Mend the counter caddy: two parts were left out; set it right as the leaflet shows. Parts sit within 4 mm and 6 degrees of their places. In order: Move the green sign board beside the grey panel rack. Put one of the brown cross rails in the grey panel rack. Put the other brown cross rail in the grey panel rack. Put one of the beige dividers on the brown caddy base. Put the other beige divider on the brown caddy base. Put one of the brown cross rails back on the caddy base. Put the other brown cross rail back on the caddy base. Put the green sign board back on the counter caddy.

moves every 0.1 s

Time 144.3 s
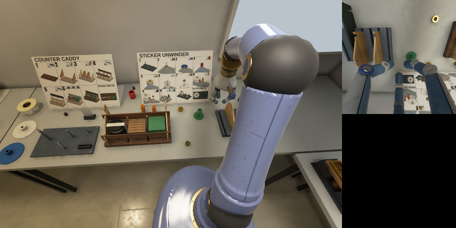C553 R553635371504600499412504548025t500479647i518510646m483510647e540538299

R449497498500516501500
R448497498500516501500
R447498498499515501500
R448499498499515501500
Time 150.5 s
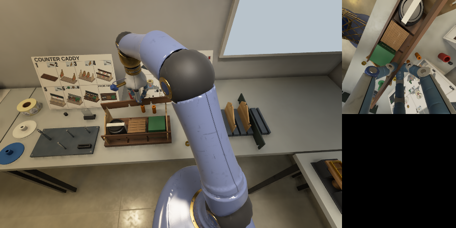C553 R468630367500600495483505598002t500489647i506505645m495505646e509545303

R553489502500485499500
R555492502500485500500
R555494502500485500500
R555495502500484499500
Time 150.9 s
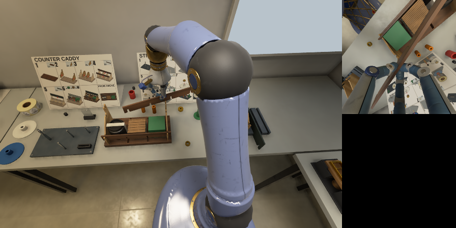C553 R489626368501600496463504593002t500489647i506505645m496505646e521539298

R555496503500484499500
R555498503500485499500
R555499502500485499500
R555500502500485499500
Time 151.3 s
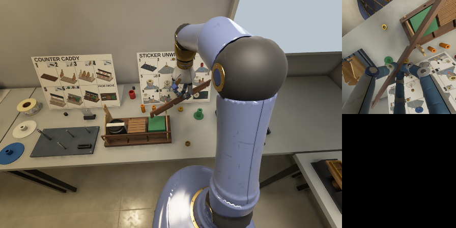C553 R513625369502600497442504581002t500489647i506505645m496505646e529536295

R556502502500485499500
R555503502500484500500
R554503502500484500500
R555504502501485499500
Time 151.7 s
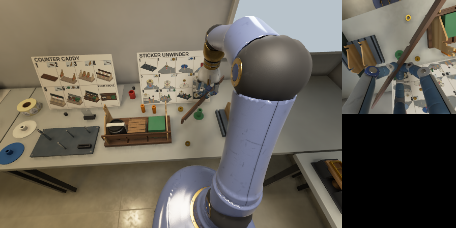C553 R540626370502600497422503563002t500489647i507505645m496505646e536536295

R555506503501485499500
R555507502500485500500
R554509502500485500500
R554510502500485499500
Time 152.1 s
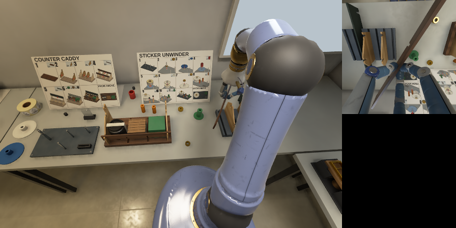C553 R562629372501600498411502546002t500489647i506505645m496505646e544538299

R553512502501485499500
R553514502501485500500
R552516502500485500500e521513517
R551519502500486499500
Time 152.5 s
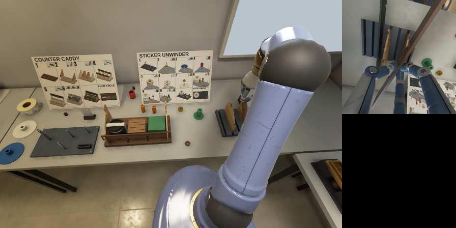C553 R585635373501600499403501524002t500489647i507505645m496505646e553543306

R549523502501486499500
R547527502501487500500
R543533502500488499500
R536539502500489499500
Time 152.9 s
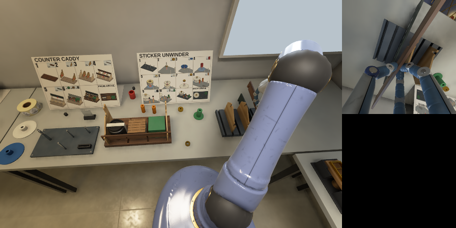C553 R607646374501600499400501504002t500489647i507505645m496505646e566553313

R525541502501493499500
R515540501501496499500
R506531501
R501521501
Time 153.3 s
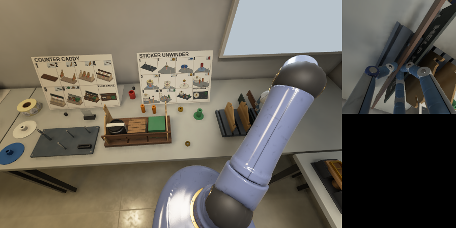C553 R617665374501600499400501494002t500489647i507505645m496505646e573562318

R499511500
hold
hold
hold
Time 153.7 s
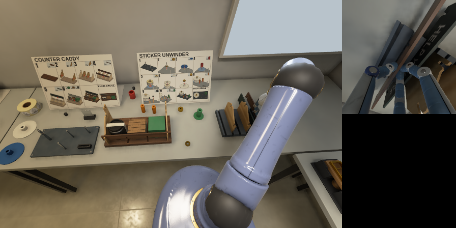C553 R617668374502600500400502494002t500489647i507505645m496505646e574563319

hold
hold
hold
R499500501
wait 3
R500502500
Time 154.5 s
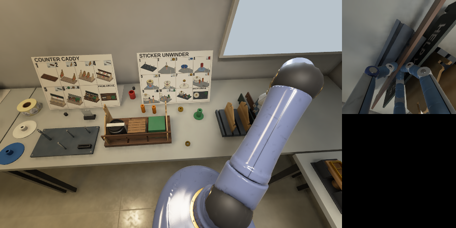C553 R617668375502600500400502494002t500489647i507505645m496505646e574563319

R501505500499501499500
R501507500
R500508501
R500510500
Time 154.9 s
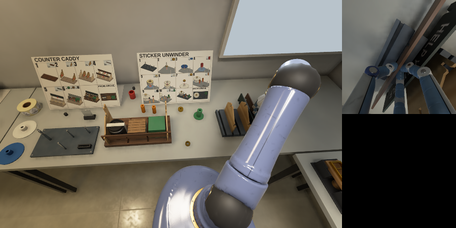C553 R617671375502600499400502495002t500489647i507505645m496505646e574565320

R500510500m516487487
R500510500
R500510500
R500506500
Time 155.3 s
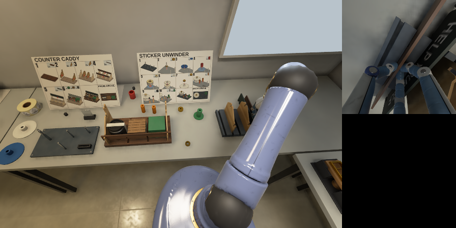C553 R617675375502600499400502495002t500489647i506505645m495505646e575567322

hold
hold
Rt500509496i491494495m509493494
R500499500t500501500i499500500m501500500
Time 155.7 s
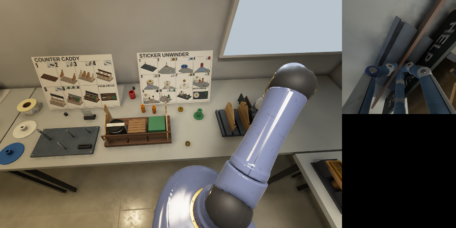C553 R617676375503600499400503495003t500488647i507506645m495506646e575567322

R500498500t500499500i501500500m499500500
R500498500t500499499i501501499m499500499
R500498500t500498499i502500499m498500499
R500498500t500498499i502501499m498501499
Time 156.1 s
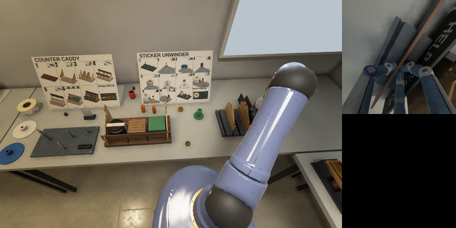C553 R617676375503600499400503495008t500485647i509507645m493507646e575567322

R500494500t500496499i504502500m493503500
R500489500t500497500i504502501m493502501
R500485499t500499500i504501501
R499479499500501500500t500498500i505502501m495501500
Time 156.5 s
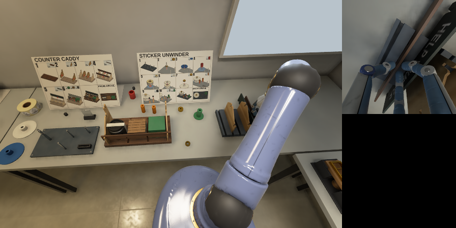C553 R617671375503600499400503495016t500482646i512508646m487509646e574565320

R494467499500502500500t500492500i509504501m491504500
R487457497500503500500t500491500i509505501m491504500
R477456494500506500500e476474486
R467460493500509500500
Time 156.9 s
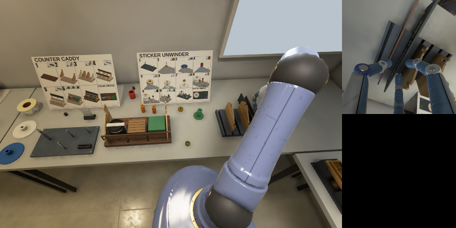C553 R609652373503600500400503502036t500474646i522513647m478512646e567554315

R459467492499512501500
R454473490499513501500
R451479489499513500500
R448482489499514500500
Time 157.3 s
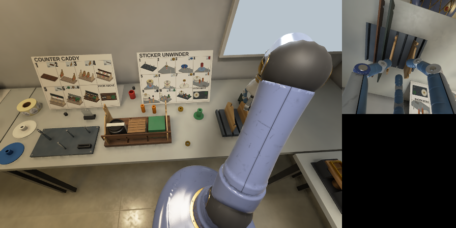C553 R589641368504600499402504522037t500473646i523514647m477513646e554543306

R447486489499515501500
R447490488500515501500
R447492488500515501500
R446493489499515501500
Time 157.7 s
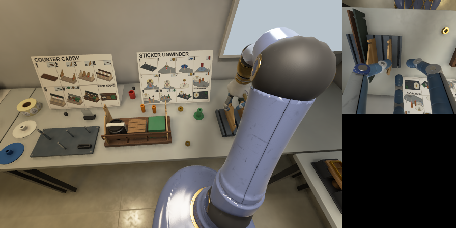C553 R566636363503600499410504544037t500473646i523514647m477513646e543536296

R446496489499515500500
R446498488499515500500
R446499488499515501500
R446500489499515501500
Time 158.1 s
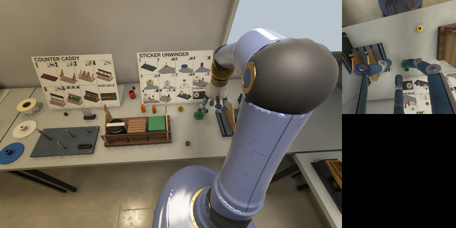C553 R542635357504600497423505563037t500473646i523514647m477513646e537534288

R446501489500515501500
R446502488500515501500
R446503488499515501500
R446505489499514501500
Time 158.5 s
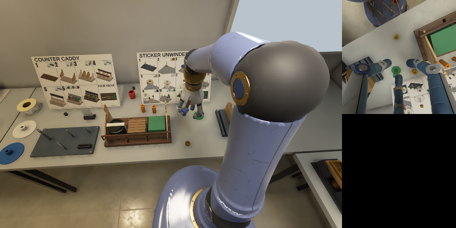C553 R519636352503600496439505579037t500473646i523514647m477513646e532533285

R447506489500514500500
R447507488500515500500
R447509488499515501500
R448510489499515501500
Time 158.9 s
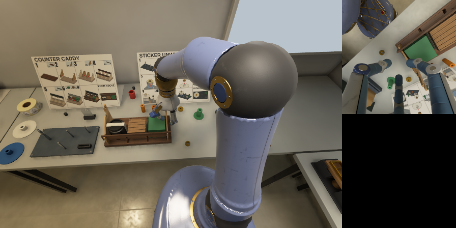C553 R495640346503600495459506591037t500473646i523514647m477513646e526534287

R448511489500515501500
R448513488500514501500
R449515488500514501500
R451518490500514501500
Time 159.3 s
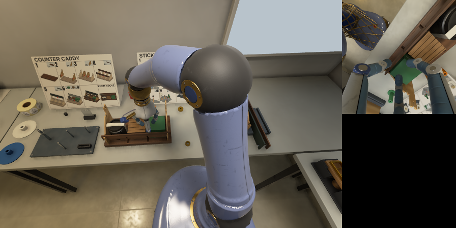C553 R475645342503600494477506597037t500473646i523514647m477513646e516538292

R457521491500512501500e472512510
R464523493500510501500
R477520495500507501500
R489517498
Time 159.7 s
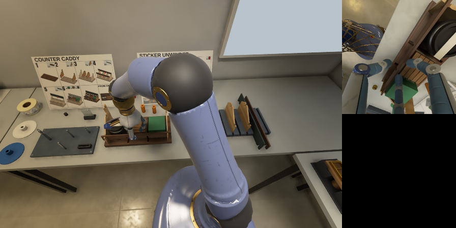C553 R459656338502600494493506600037t500473646i523514647m477513646e505543296

R496509500
hold
R501500500
R501500500
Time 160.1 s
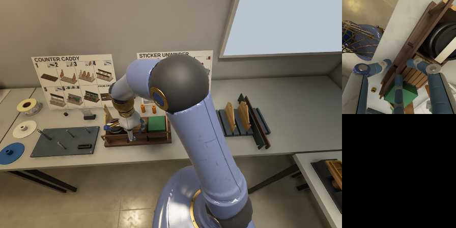C553 R459657338501600494492506600037t500473646i523514647m477513646e504544297

hold
hold
R501504501
R502509501
R502510501500501500500
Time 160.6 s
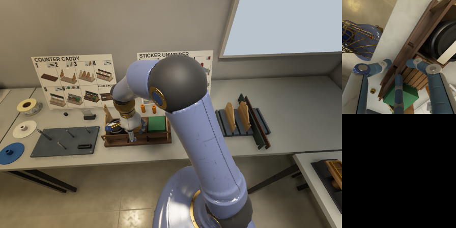C553 R459660338501600494493506600037t500473646i523514647m477513646e504545298

R501507501
R500504503
R500502506
R500501507
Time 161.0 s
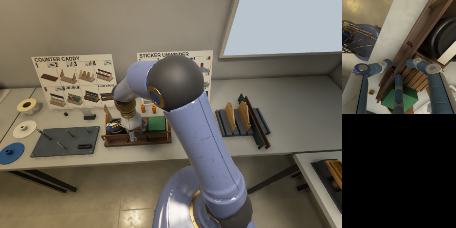C553 R459662340501600494493506600036t500473646i523512646m477512646e503546300

R500502507
R499504507
R499505507m500503501
R500506510i501505501
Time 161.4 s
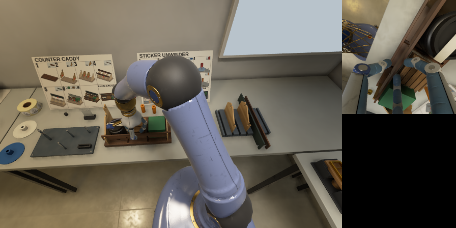C553 R459662343501600494493506600034t500473646i522507645m476507645e502547302

R500506512i502507502m500506502
R500506509i503508502
Ri501504501m500504501
hold
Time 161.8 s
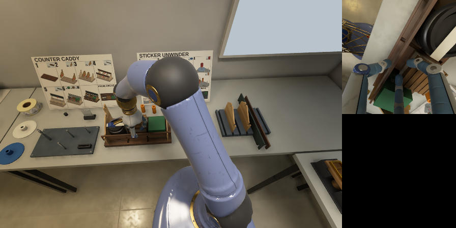C553 R459664345501600494493506600038t500473646i524514647m477514647e501549303

hold
R500501497t500502500i498499500m503499500
R500503493501500501500t500504500i496497500m505497500
R500505493t500504501i496497500m505496500
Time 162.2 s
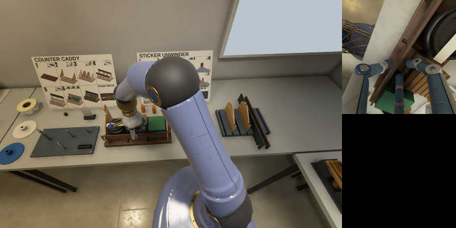C553 R459665343500600495493505600032t500476646i521513647m480512647e501548302

R500505496t500504501i495497500m505496500
R500503498t500505500i495497500m505496500
R500501499t500506500i495497500m505497500
Rt500506500i495497500m506497500
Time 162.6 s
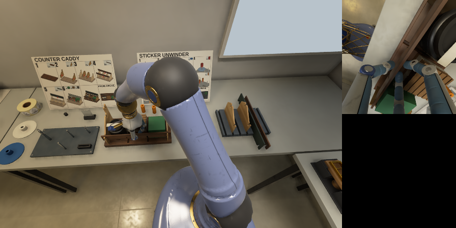C553 R459666342500600495493505600019t500482647i516509647m486508647e501549302

Rt500506500i495497500m506497500
Rt500506499i495497499m506496499
Rt500506499i495497499m506496499
Rt500501500i495497500m506496499
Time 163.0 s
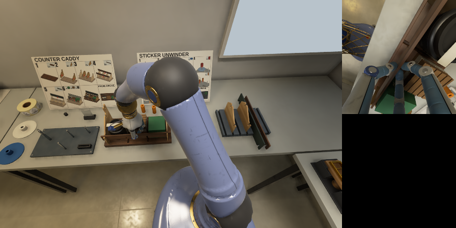C553 R459666342500600495493505600008t500487647i510507647m491506648e501549302

Rt500502499i499499499m502497498
Rt500508496i493495495m508493494
Rt500514492i487491490m515489489
R500497500t500518490i483489488m518487486
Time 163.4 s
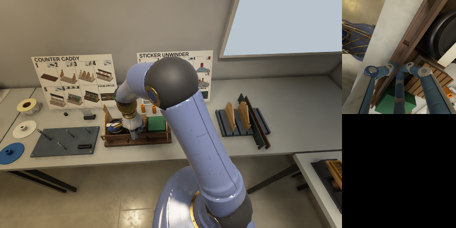C553 R459666342500600495493505600003t500488646i507505645m495505646e501549302

R500494500i485489489
R500493500i486489490m515487488
R500494500
R500496500i487489491
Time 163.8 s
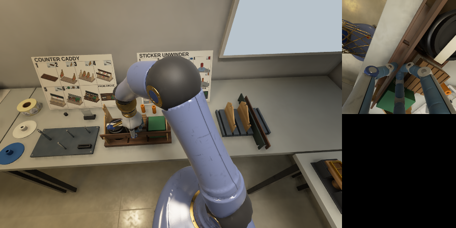C553 R459663342500600495493505600002t500489646i507505644m495505646e502548301

hold
hold
hold
R500493500m514486488
R501485500
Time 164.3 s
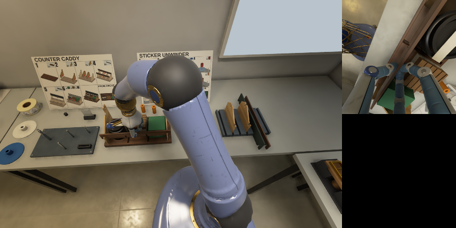C553 R459661342500600495493505600002t500488646i506505645m495505646e502547301

R501480500i488488490
R500478500
R500477500
R502476500500499500500
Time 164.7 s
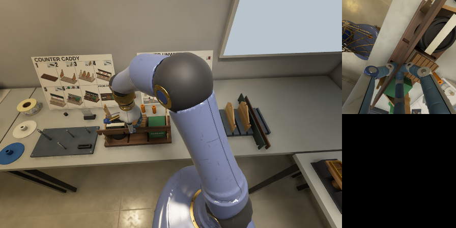C553 R459653342500600495493505600002t500488646i506505645m495505646e506544297

R510474501500497500500i489488491m513485488
R520471504500495499500
R534473506499491499500
R544478508499488500500
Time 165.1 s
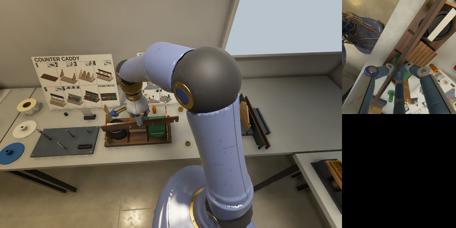C553 R468641344501600495485505599002t500488646i507505645m495505646e513539293

R550482510500487500500
R552486510500486499500
R552489510500486499500t500518490i490488491m512485489
R553492510500486499500
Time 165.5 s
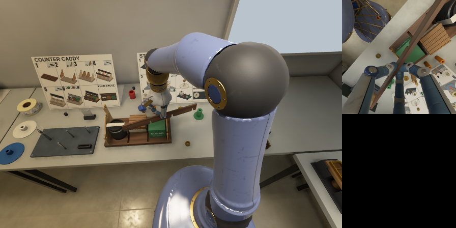C553 R493634349501600495462504592002t500488646i507505645m495505646e524534288

R553493510500486499500
R553494510500486499500
R553496510500486499500
R554498510500486499500
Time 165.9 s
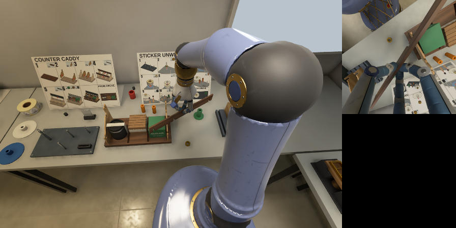C553 R513632353502600496445504584002t500488646i507505645m495504646e531533285

R554499510500486499500t500518489i491488492m511484489
R553499510500486499500
R553500510500486499500
R553501510500485499500
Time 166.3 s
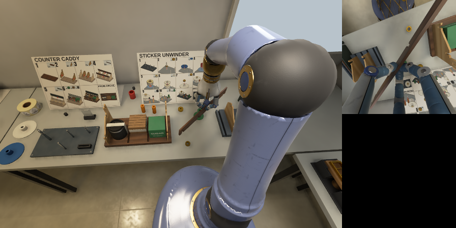C553 R537632358502600496428505570002t500488646i507504645m495504646e535533287

R553502510500485499500
R553503510501486499500t500517491i485491489m518489487
R553505510501486499500
R552506509500486499500
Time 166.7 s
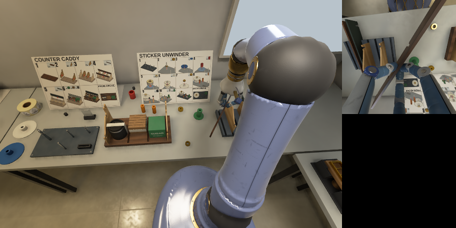C553 R563633363503600497413504550002t500488646i506505644m495505646e541535293

R552507510500486499500
R552509510501486499500
R552510509501486499500
R551512509500486499500
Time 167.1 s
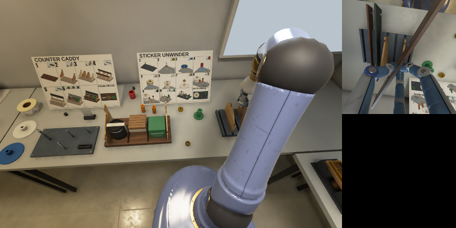C553 R586638367504600498405504530002t500489646i506505644m495505646e549540301

R551515510500486499500
R550517510501487499500t500516491i485490489m517487487
R549520509501487499500e525522520
R547523509501487499500
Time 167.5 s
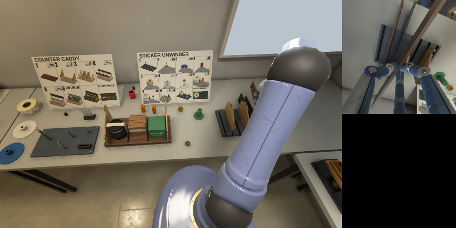C553 R606644371504600499401504512002t500488646i506505644m495505646e561549311

R544528509500488499500
R539533508500490499500
R529537507501492499500
R520536505501494499500
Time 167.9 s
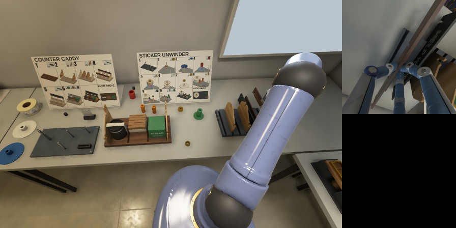C553 R624661375504600499400504495002t500488646i506505644m495505646e573561318

R511529503
R504520502
R500510501
R499503500501500500500
